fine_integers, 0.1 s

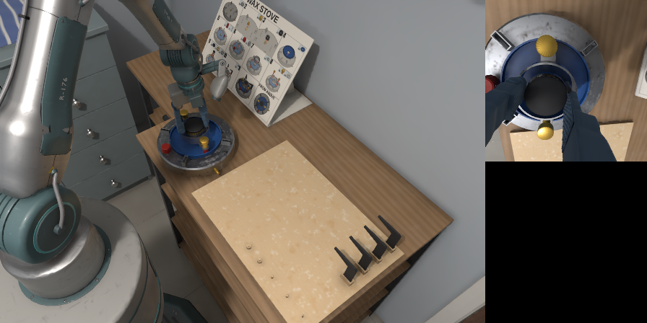R 514 177 110, 12 -6 -99, 90 -42 14, 55. Camera 70 -460 893, 43 45 -78, 72 -69 -1
51419,17660,11022,25482,16294,1084,5458

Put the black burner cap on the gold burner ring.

51449,17671,10989,25488,16298,1091,6964
